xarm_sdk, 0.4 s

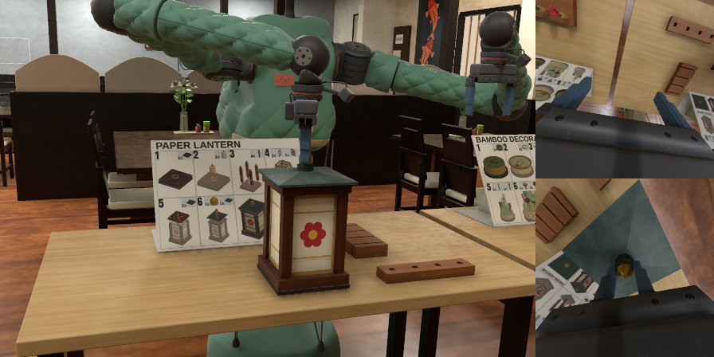R 807 -215 281, 0 0 -100, 92 -40 0, 31. L 687 346 366, 0 0 -100, 0 -100 0, 110. Base. Camera 1858 -632 473, -93 30 -21, 30 95 3
right.set_servo_cartesian([806.6, -215.2, 281.4, 179.9, -0.3, 66.2])
right.set_gripper_position(237)
left.set_servo_cartesian([687.3, 345.8, 366.2, 179.9, 0.1, 0.0])
left.set_gripper_position(850)
base.move(0.0, 0.0, 0.0)

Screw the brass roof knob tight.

right.set_servo_cartesian([805.7, -214.6, 279.9, 180.1, -0.2, 73.6])
right.set_gripper_position(303)
left.set_servo_cartesian([687.3, 345.9, 366.2, 179.9, 0.1, 0.0])
